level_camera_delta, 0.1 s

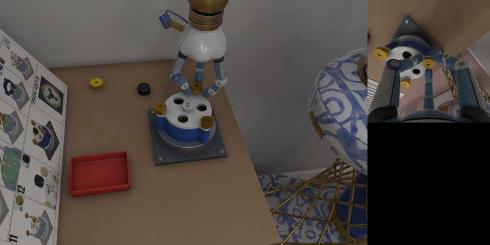R 53 467 513, -1 100 -1, 92 1 39, 30, tips 0 -23 147, 20 12 146, -20 11 146. Base. Camera 565, 4 75 66, 100 -5 0

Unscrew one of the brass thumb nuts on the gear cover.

R500500499500557500491t500506499i496498500m504498500 B500500500
